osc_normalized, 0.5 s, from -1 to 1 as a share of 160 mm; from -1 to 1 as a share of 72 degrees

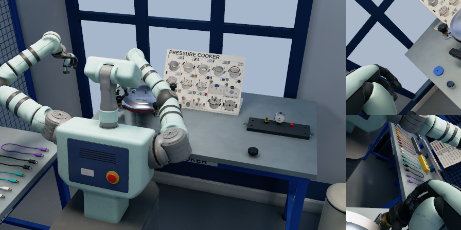R 467 149 1034, -1 1 -100, -77 64 1, 19, tips 14 17 90, 14 60 91, 6 36 59. L 475 380 1141, 0 0 -100, -100 2 0, 28, tips 13 -11 91, 13 -67 92, 6 -37 62. Base. Camera -988 -570 1924, 81 26 -52, 30 -96 -1

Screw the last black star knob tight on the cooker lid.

[0.002, -0.007, 0.000, -0.007, 0.000, -0.770, 0.91, 0.000, 0.013, -0.002, 0.001, -0.014, -0.004, 0.000, 0.001, -0.020, 0.001, -0.003, 0.001, 0.000, 0.000, 0.000, 0.30, 0.000, 0.000, 0.000, 0.000, 0.000, 0.000, 0.000, 0.000, 0.000, 0.000, 0.000, 0.000]
